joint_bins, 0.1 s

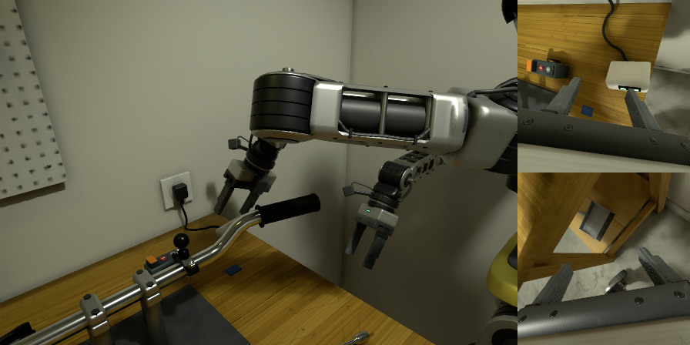R joints 51 8 -89 102 -132 58 -137, 293 164 879, 3 58 -82, 78 -53 -34, 100. L joints 107 51 -125 99 65 -73 51, 519 359 996, 32 41 -85, 0 -90 -43, 69. Torso joints 481. Camera -69 749 1370, 72 -59 -37, -65 -76 -6

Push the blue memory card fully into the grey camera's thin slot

128 128 128 128 128 128 128 232 124 127 131 128 127 118 104 135 128
